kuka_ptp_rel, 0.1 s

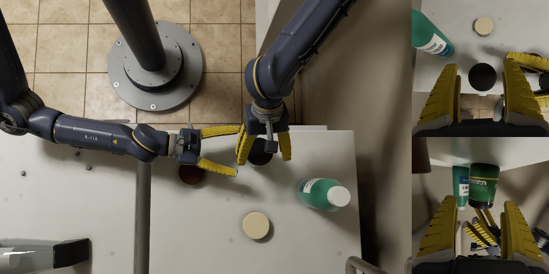R joints 40 24 -59 91 -115 16 -28, 676 63 85, 53 84 -14, -84 54 0, 90. L joints 82 35 -94 100 -147 67 -143, 719 111 132, 57 -23 -79, -37 -93 0, 88. Camera 702 -39 934, -11 6 -99, 47 88 0

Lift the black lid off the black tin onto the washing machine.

R: GRIP(90.1)
L: PTP_REL {A1 -0.10, A2 -0.03, A3 -0.02, A4 -0.05, A5 -0.08, A6 -0.07, A7 0.05}
L: GRIP(88.1)
